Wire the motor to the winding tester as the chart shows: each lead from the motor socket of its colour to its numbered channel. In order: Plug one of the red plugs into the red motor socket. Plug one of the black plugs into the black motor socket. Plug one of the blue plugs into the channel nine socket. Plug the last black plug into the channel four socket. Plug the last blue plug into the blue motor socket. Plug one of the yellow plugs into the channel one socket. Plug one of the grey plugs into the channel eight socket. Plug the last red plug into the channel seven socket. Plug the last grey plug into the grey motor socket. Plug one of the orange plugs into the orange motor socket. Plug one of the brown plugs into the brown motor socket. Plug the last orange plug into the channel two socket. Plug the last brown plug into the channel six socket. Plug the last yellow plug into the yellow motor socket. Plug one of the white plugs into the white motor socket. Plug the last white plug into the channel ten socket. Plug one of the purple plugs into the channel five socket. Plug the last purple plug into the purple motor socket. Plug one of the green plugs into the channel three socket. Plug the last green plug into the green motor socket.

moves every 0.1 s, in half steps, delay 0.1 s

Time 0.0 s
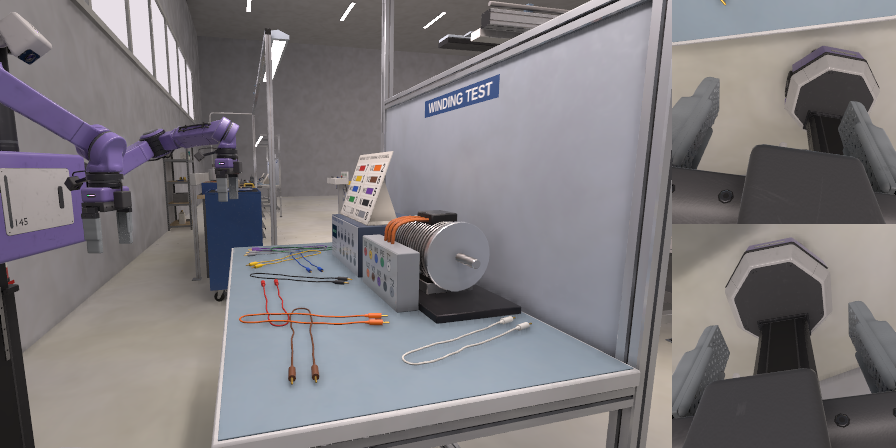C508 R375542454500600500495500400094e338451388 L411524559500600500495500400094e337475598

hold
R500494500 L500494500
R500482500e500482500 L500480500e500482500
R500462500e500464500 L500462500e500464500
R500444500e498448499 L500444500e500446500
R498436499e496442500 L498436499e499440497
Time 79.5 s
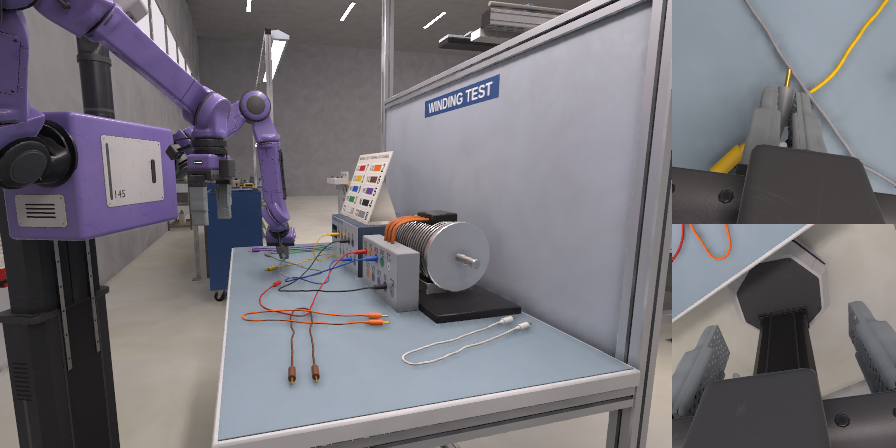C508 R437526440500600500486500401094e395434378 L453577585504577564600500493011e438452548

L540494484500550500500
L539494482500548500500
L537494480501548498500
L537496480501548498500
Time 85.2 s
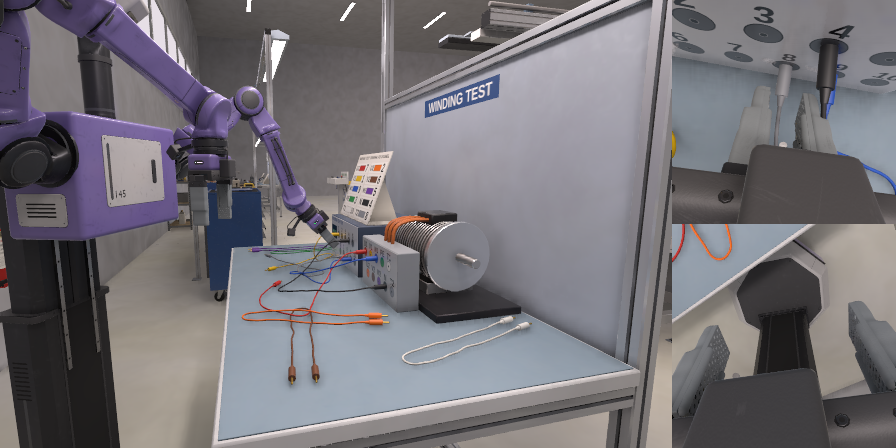C508 R437526440500600500486500401094e395434378 L497563575562577516525500403022e428445558

L433416483
L437436485
L449454488
L463472492
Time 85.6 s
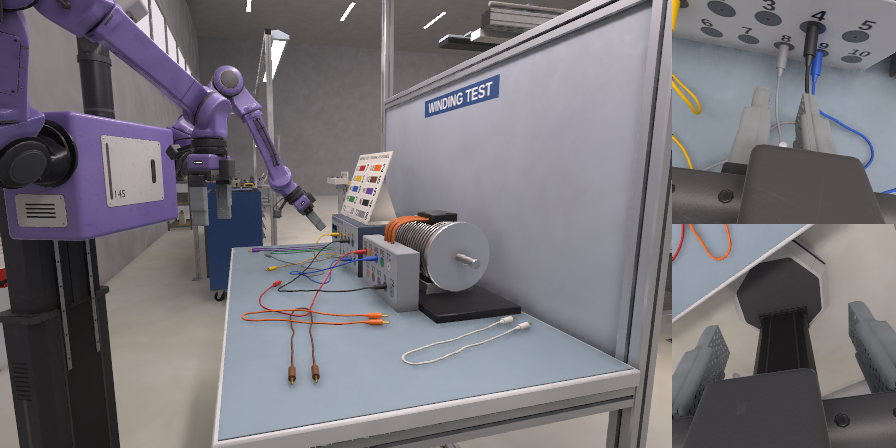C508 R437526440500600500486500401094e395434378 L487548572562577516525500403022e414432554

L481486496
hold
hold
hold
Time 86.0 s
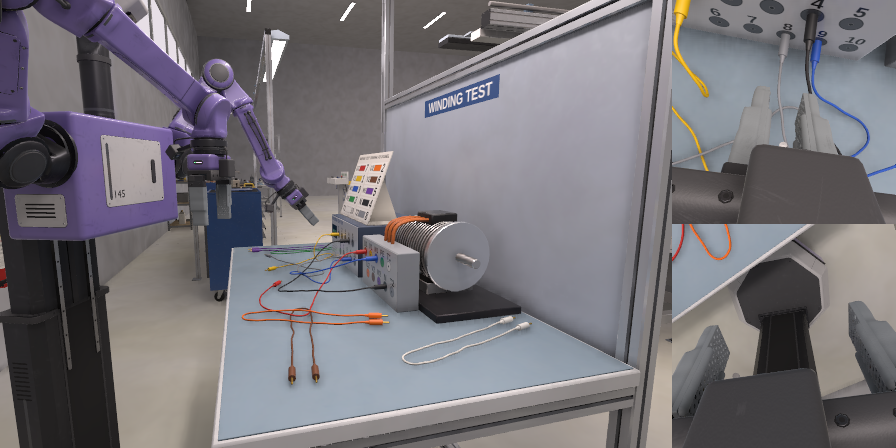C508 R437526440500600500486500401094e395434378 L482545571562577516525500403022e409429553

hold
hold
L504498493499500497500
L514498476495498492500e505504503
L529498452489494487500e513508505
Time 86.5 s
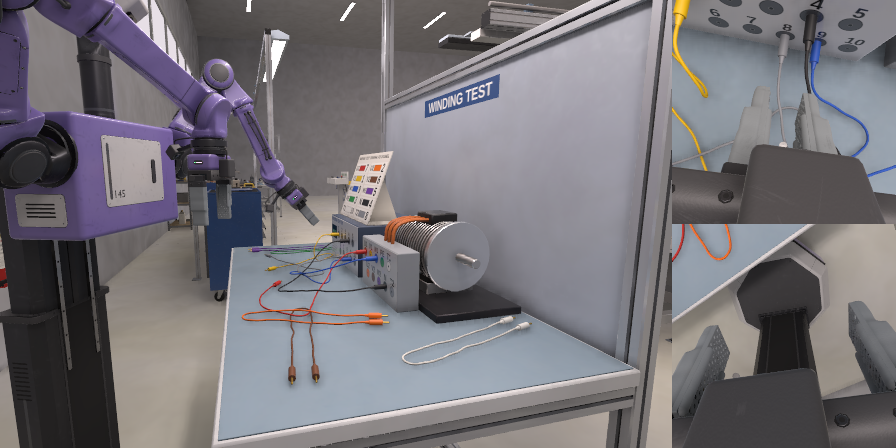C508 R437526440500600500486500401094e395434378 L482545570562577516525500403022e409429553

L542498427484488481500e522512506
L548498405479480476500e530518504
L545498390476472474500e536522506
L531500383475464476500e541528506
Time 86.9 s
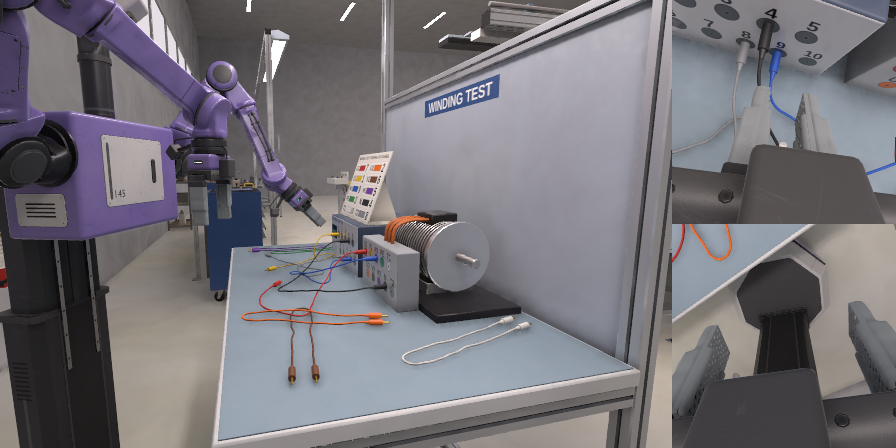C508 R437526440500600500486500401094e395434378 L489545558569571514532488406022e412431553

L510502382474454482500e543530507
L481508388475446492500e543534510
L448512396477442503500e543534510
L415516405484440516500e541536509
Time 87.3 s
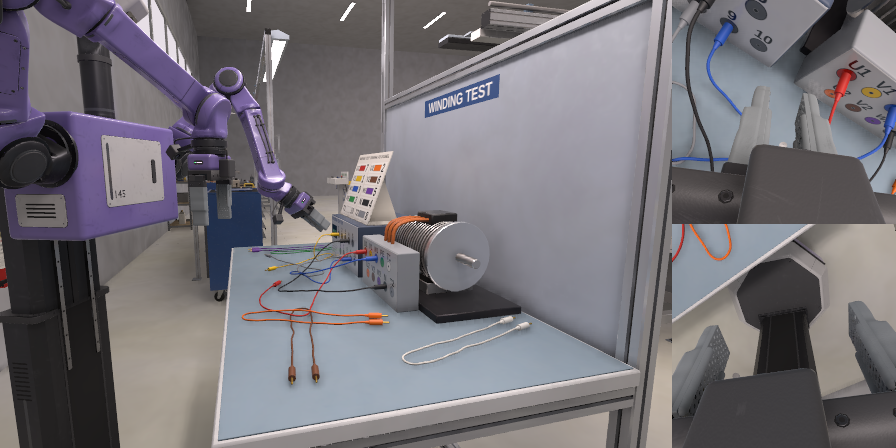C508 R437526440500600500486500401094e395434378 L491545539571566523554471421022e419435553

L387516416488442528500e537534508
L368514425493448538500e533534508
L357506435498454543500e530532509
L360498446499462544500e524528507
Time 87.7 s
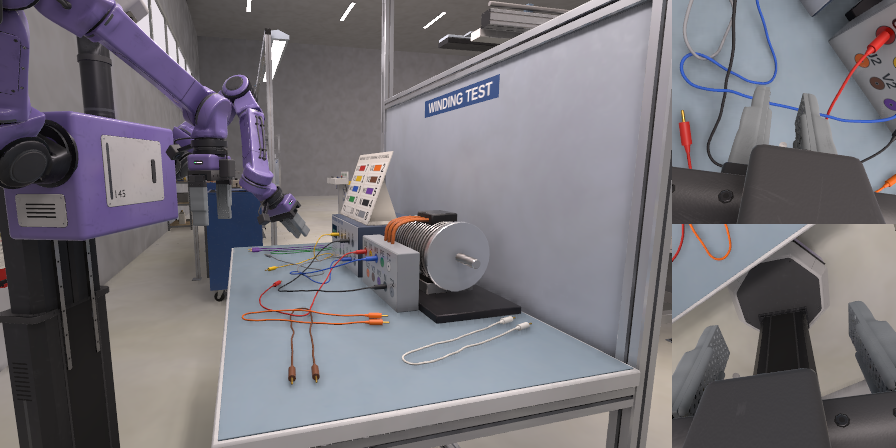C508 R437526440500600500486500401094e395434378 L473547524550578539580476445022e425441555

L374490457500470542500e519522507
L399488470502478536500e515518507
L432490480501486526500
L464494490
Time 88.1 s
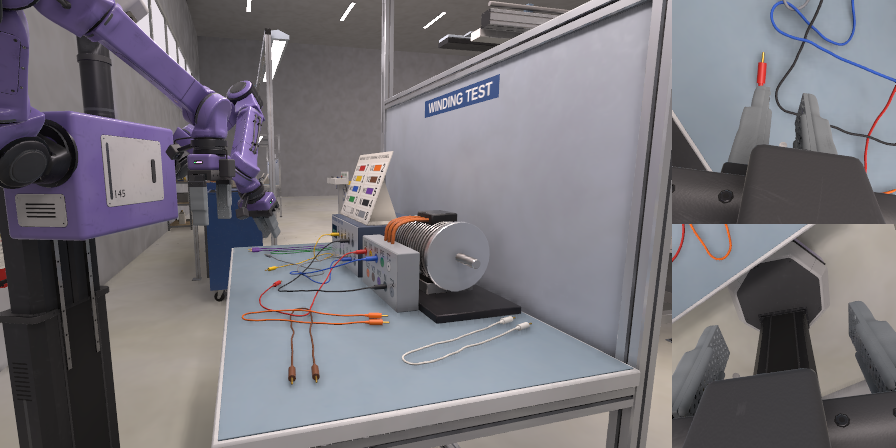C508 R437526440500600500486500401094e395434378 L452546517524586545591496459022e429445556

hold
L497500501501500503500
hold
hold
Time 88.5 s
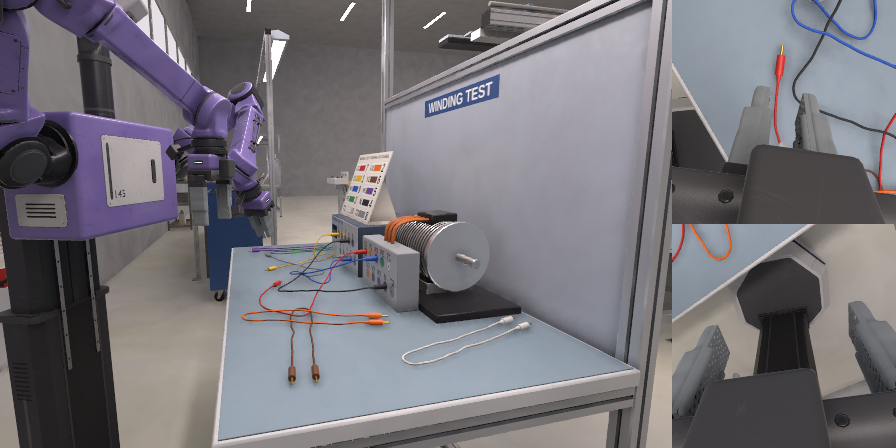C508 R437526440500600500486500401094e395434378 L449545516520587546592500461022e429446556

hold
L501528503
L502556504
L504590509
L507606511
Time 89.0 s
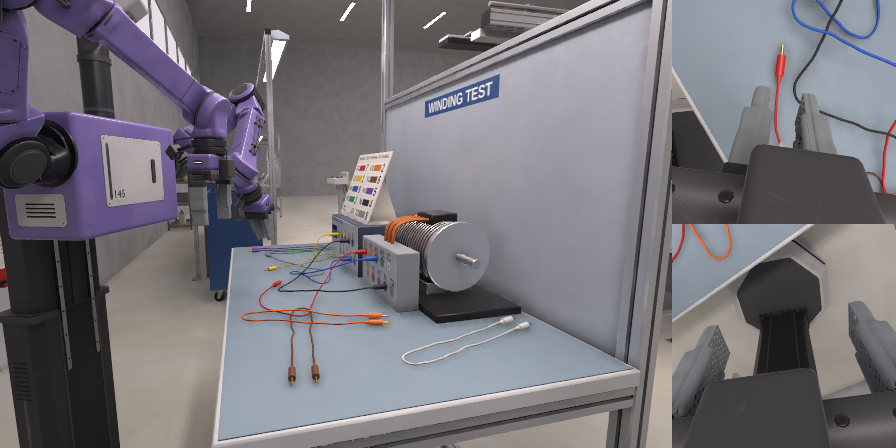C508 R437526440500600500486500401094e395434378 L449549517519587546592500461022e432447555

L507608516
L508596519
L507576520
L505554519
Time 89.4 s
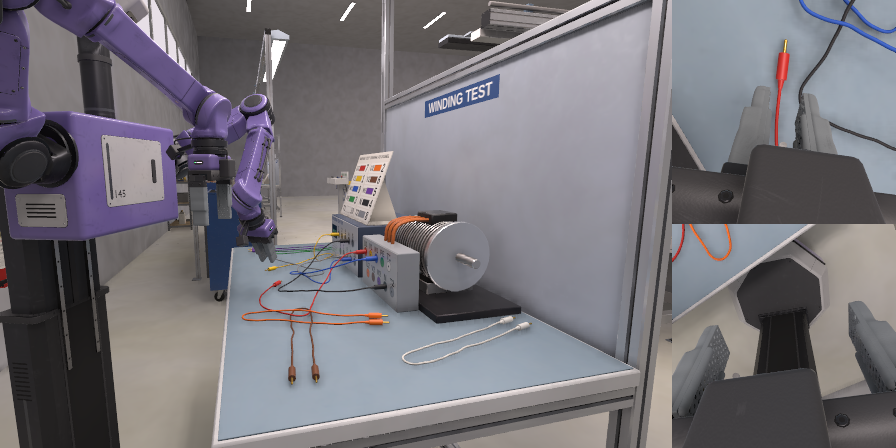C508 R437526440500600500486500401094e395434378 L451566519519587546592501461022e440457550

L504530512
hold
L502504501
hold
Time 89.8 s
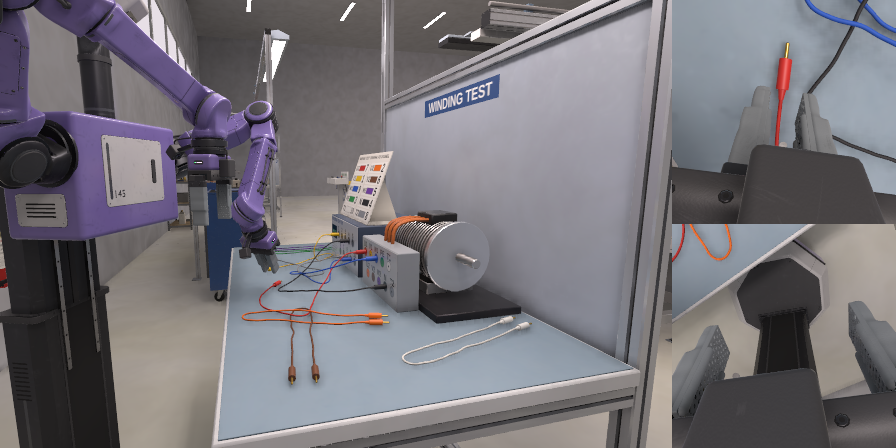C508 R437526440500600500486500401094e395434378 L452573522519587546592500461022e443461550

hold
L504518509501496498500
L508536519501494498500
L511552528500492500500
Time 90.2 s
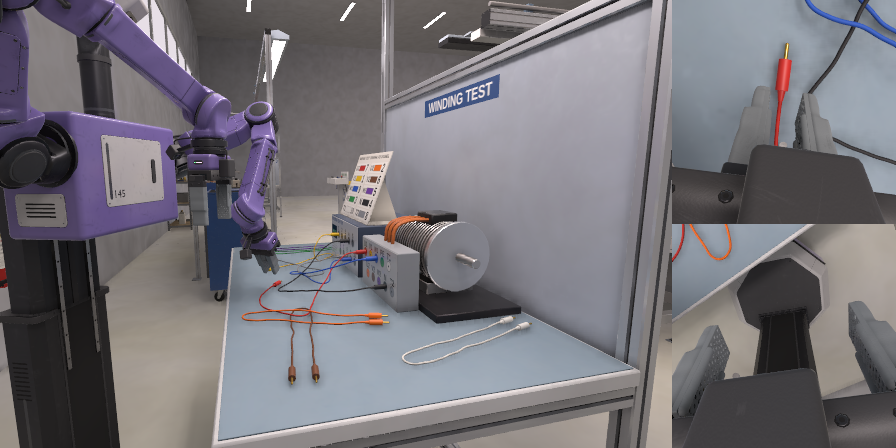C508 R437526440500600500486500401094e395434378 L452575522519587546592500462022e443462550

L512556531500494500500
L510548527
L507536520
L504520512
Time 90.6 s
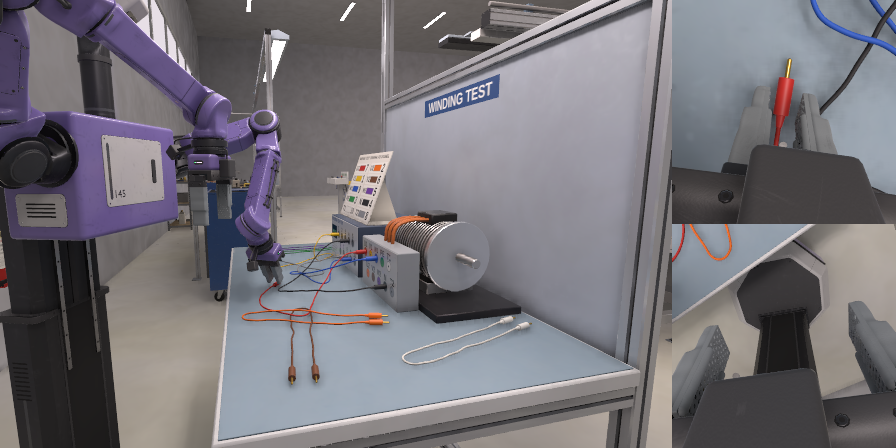C508 R437526440500600500486500401094e395434378 L454584527518586547594500465022e445468550

hold
hold
hold
L500500500500500500478
hold
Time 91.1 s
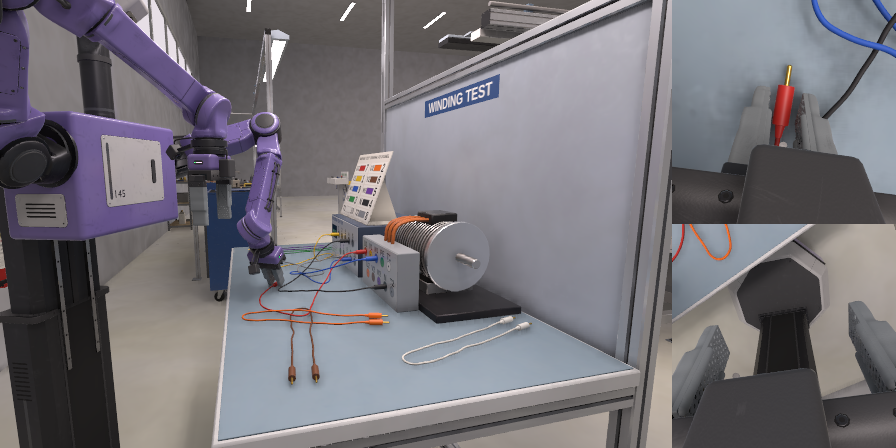C508 R437526440500600500486500401094e395434378 L454585528518586547594500465022e446469551

hold
hold
L500496500
L500472500500504500500
L503446507500512500500
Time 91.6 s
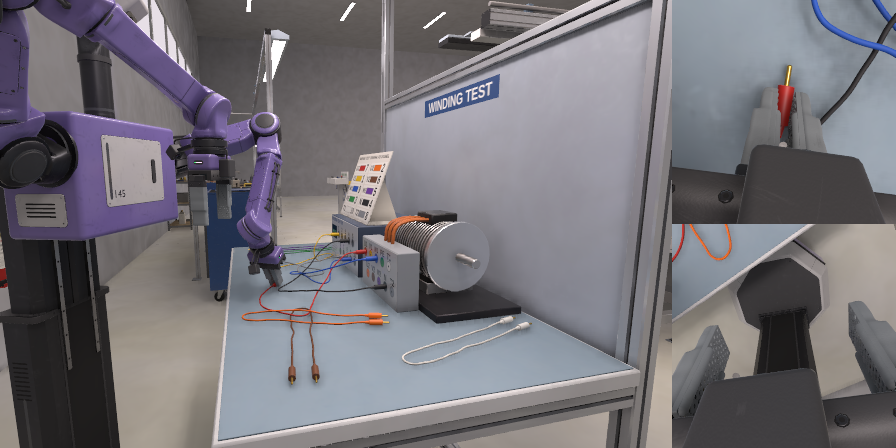C508 R437526440500600500486500401094e395434378 L454585528518586547594500465011e446469551

L515442533500524500500
L529456564500536500500
L538476588500544500500
L542486597500548500500
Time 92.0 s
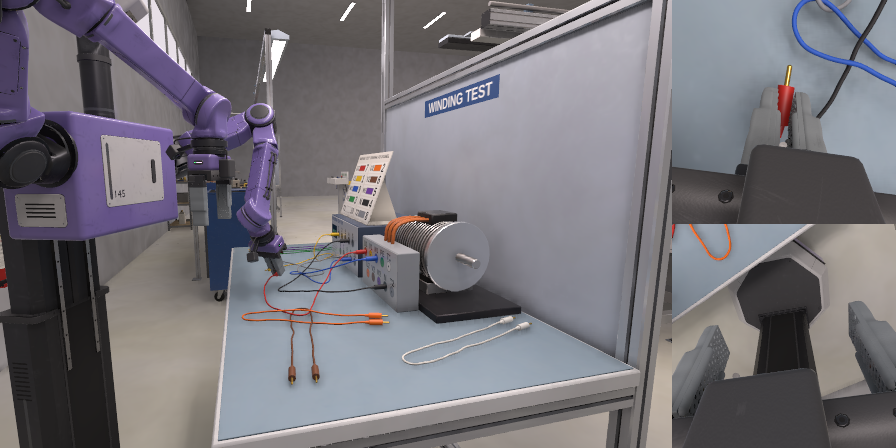C508 R437526440500600500486500401094e395434378 L456577532523587544589500454011e440461556

L542490600500548500500
L542490597500550500500
L542492597501548498500e430478565
L542492597501548498500e433482558
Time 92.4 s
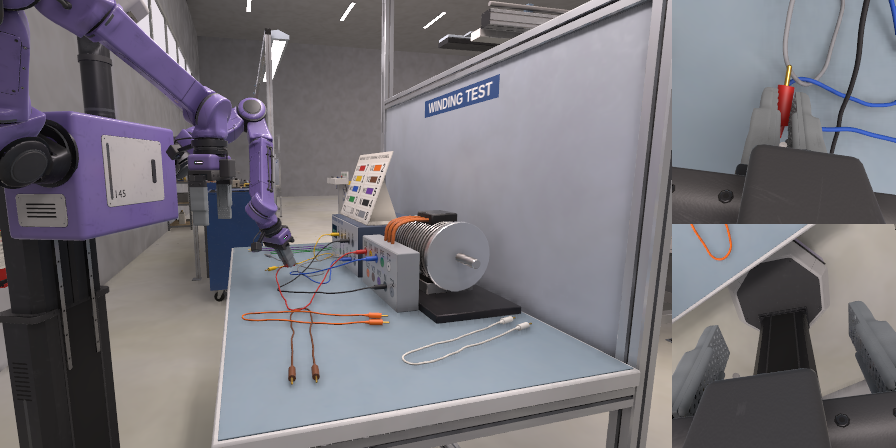C508 R437526440500600500486500401094e395434378 L464575549534587536573500431011e429455568

L541494599503548499500e438486549
L542494600502548501500
L542496600500548500500
L545498597500548500500
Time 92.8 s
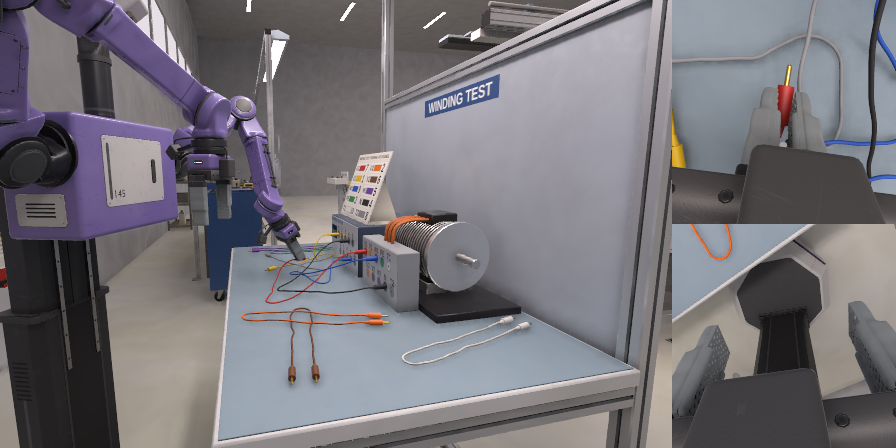C508 R437526440500600500486500401094e395434378 L471574565543587525551500414011e419452577

L553504586501540498500
L568510573501530498500
L582512554
L590506537500508500500
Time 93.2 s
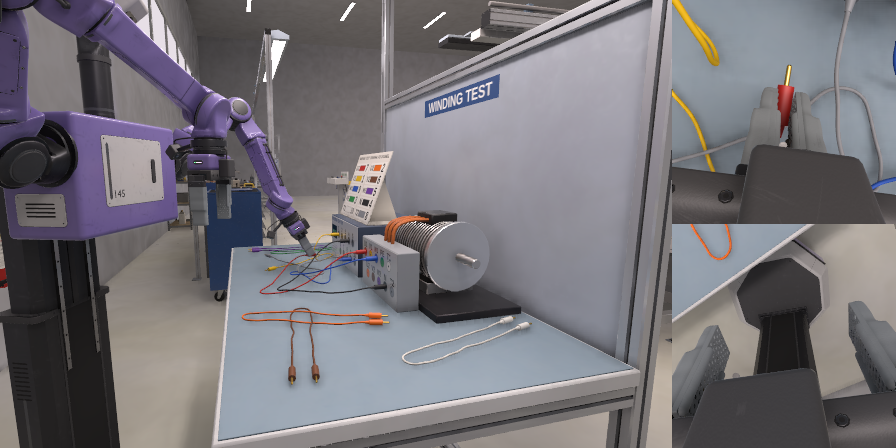C508 R437526440500600500486500401094e395434378 L479575580548587514528500404011e415453581

L582502523
L564498513
L540498508
hold
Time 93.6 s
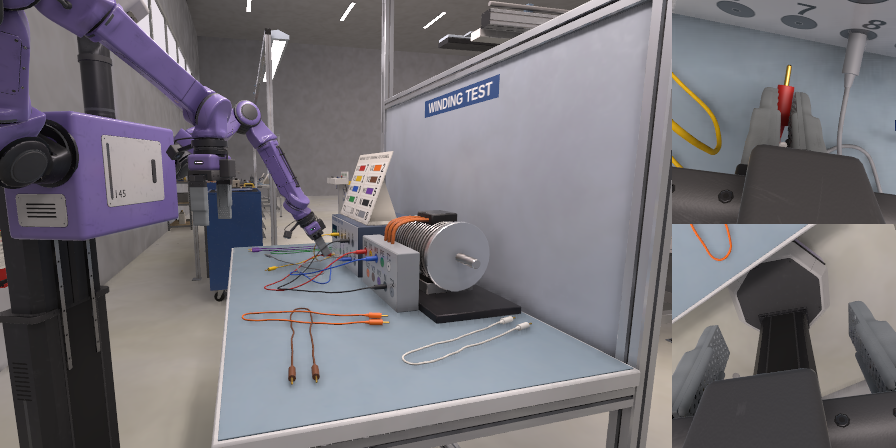C508 R437526440500600500486500401094e395434378 L493576586548587512525500403011e424456576

hold
hold
hold
L509498501
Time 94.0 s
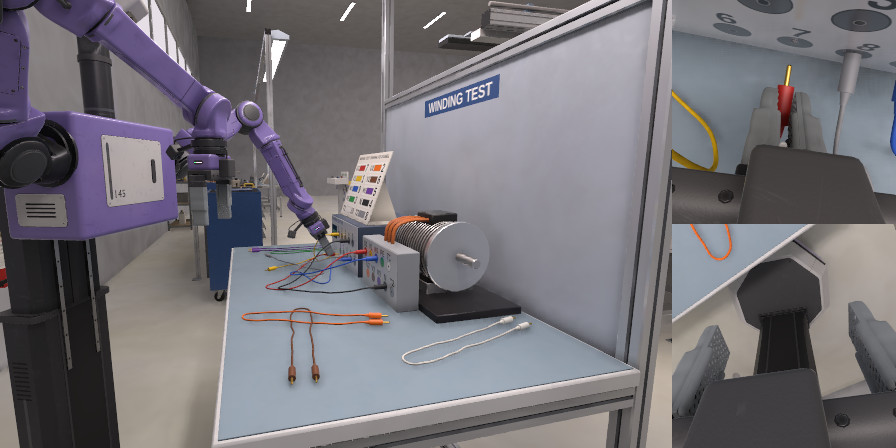C508 R437526440500600500486500401094e395434378 L495576586549587512525500403011e425456575

L517498503502500501500
L525498506
L525500506
L525500506
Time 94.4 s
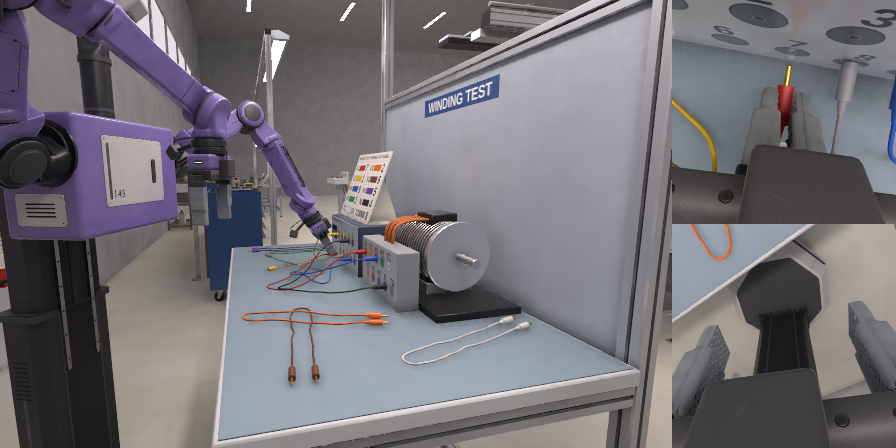C508 R437526440500600500486500401094e395434378 L497576587548587513525500403011e427457572

L525500506
L526498507
L526500507501500498500
L531500507
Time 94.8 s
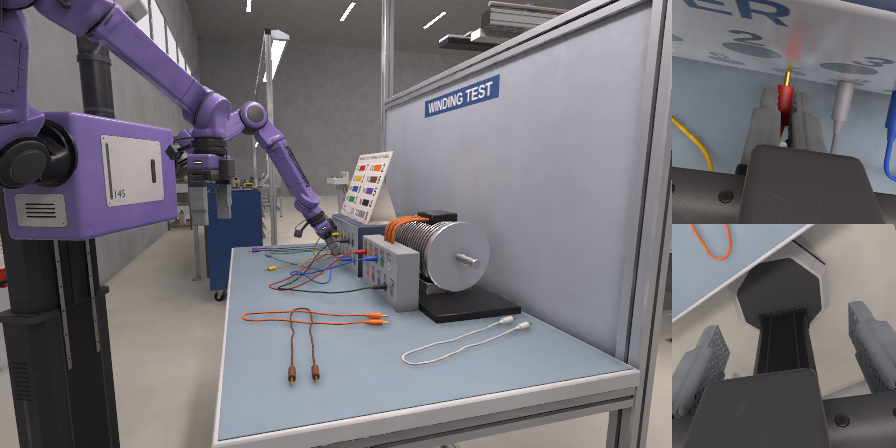C508 R437526440500600500486500401094e395434378 L501576587548587513525500403011e430457569

L528500508
L526500507500500496500
hold
hold
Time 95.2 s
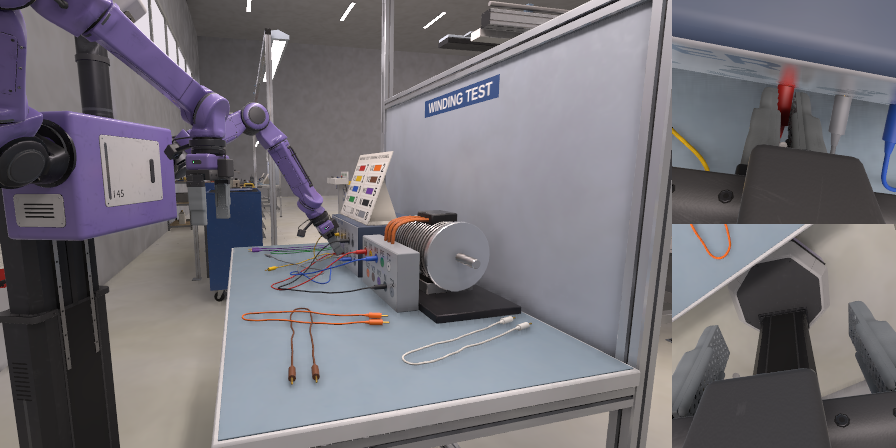C508 R437526440500600500486500401094e395434378 L503576588547587512525500403011e433459567

hold
hold
L506500501
L496500500501500498500
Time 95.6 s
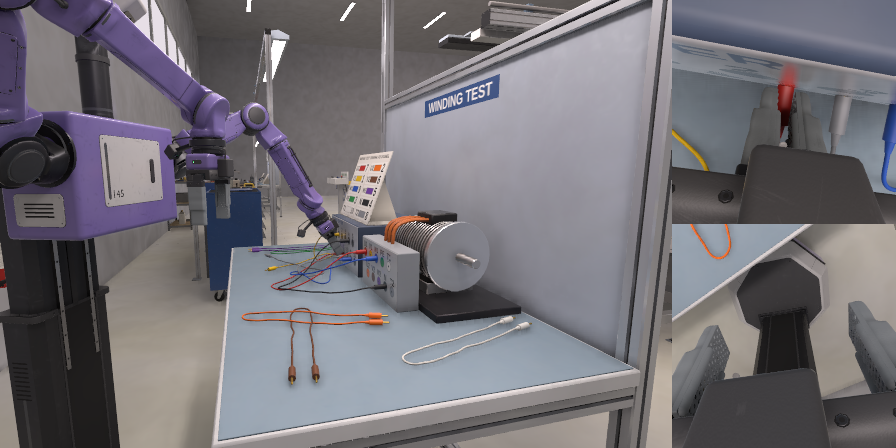C508 R437526440500600500486500401094e395434378 L503576588548587512525500403011e432459568

L494500499
hold
hold
hold
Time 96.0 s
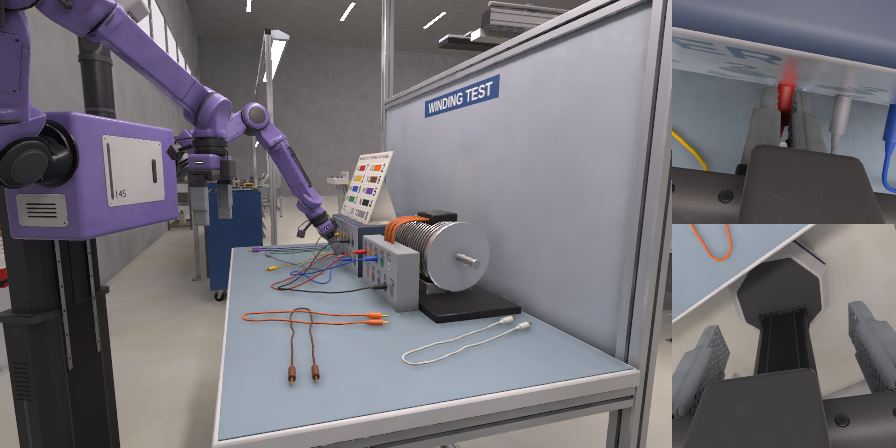C508 R437526440500600500486500401094e395434378 L503576588549586513525500403011e431458569

hold
L495498497500500500511
hold
L497498498
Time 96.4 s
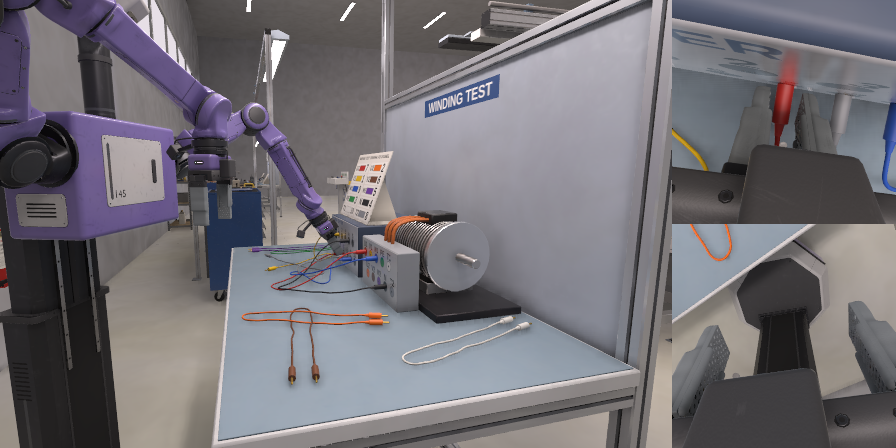C508 R437526440500600500486500401094e395434378 L503576588549586513525500403022e431458570

hold
R502500497499500497500 L498496499
R506504478498502487500 L487472499500496500500
R512510453496504476500 L473444495500492500500
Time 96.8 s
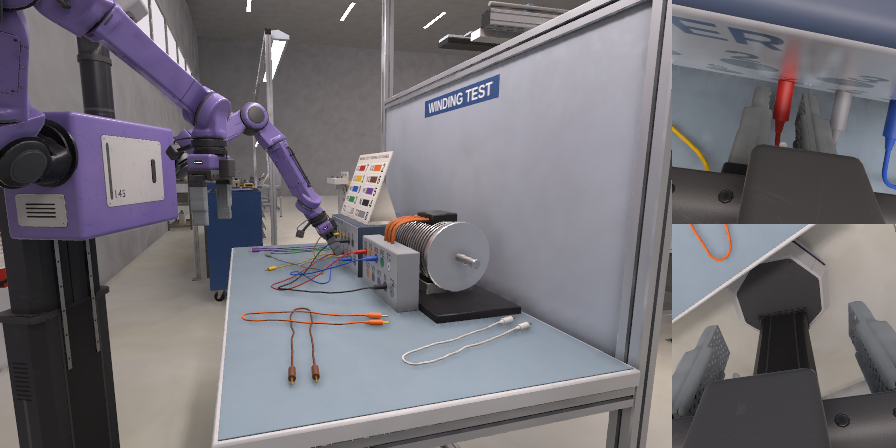C508 R437526440501600500486500401094e395434378 L502575588549586513525500403022e430458570

R517516421494506464500e448504450 L470424496500478500500
R521520396492508458500e447530417 L472420500500466500500
R525524377492510458500e447568382 L478432505500456500500
R528528365493512465500e447604363 L480446509500450500500
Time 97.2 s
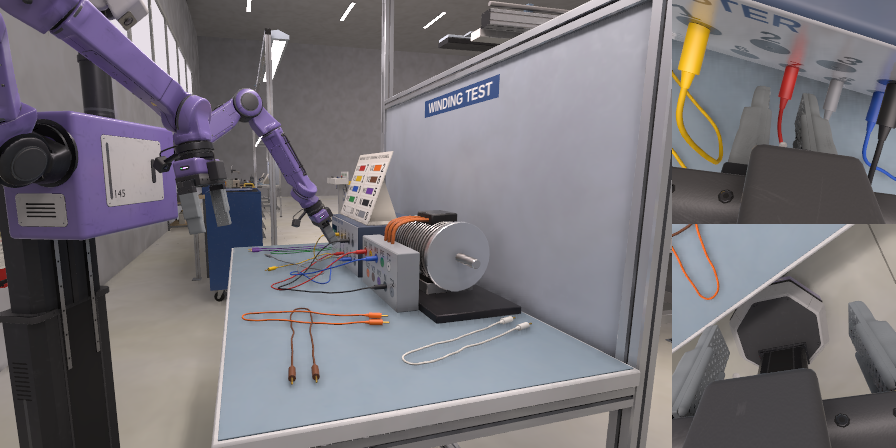C508 R440529427520598496482500402094e388435370 L497564588547586519537500407022e428448563

R527530358496512476500e436624366 L477464514500450500500
R524530356497512486500e428640380 L470476519502450501500
R519532355497512493500e422658397 L461486523502450501500
R518534354497514498500e419670417 L454494526500450500500
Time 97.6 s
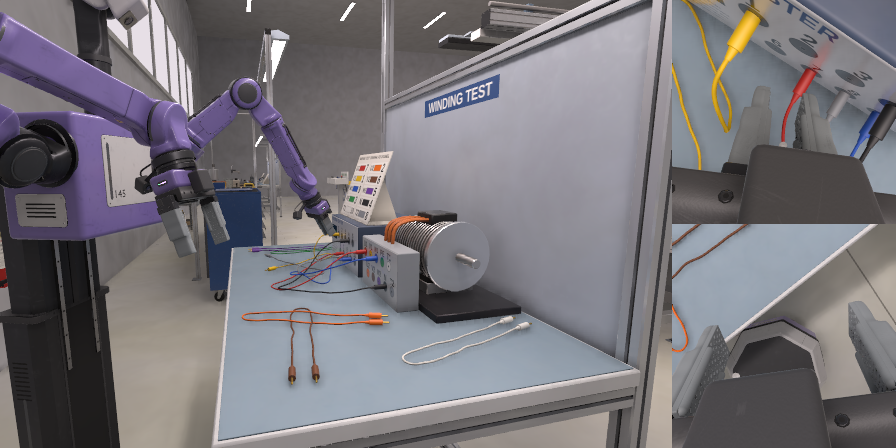C508 R445533404533594493476501403094e378454348 L493558590539586531562500421022e431442545

R519536353498514499500e418670442 L451500527500450500500
R518536350497514501500e423654465 L449504527500450500500
R517536351497514501500 L445508530502450501500
R517536351497514501500 L445510530500450500500
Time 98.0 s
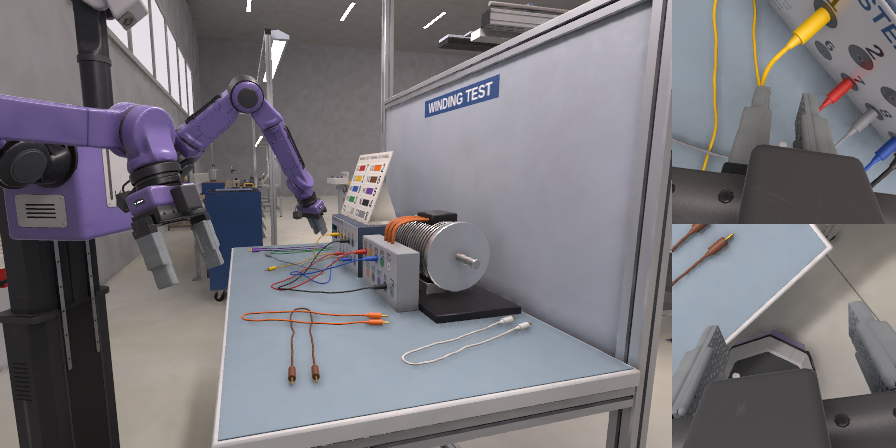C508 R449539380533594491469501405094e364482336 L485558594529586541582500442022e436446529

R517536351497514501500 L442512530500450500500
R516536353497514501500 L442512530500450500500
R516534358497514501500 L440512529502450501500
R514530368497512501500 L441512528502450501500
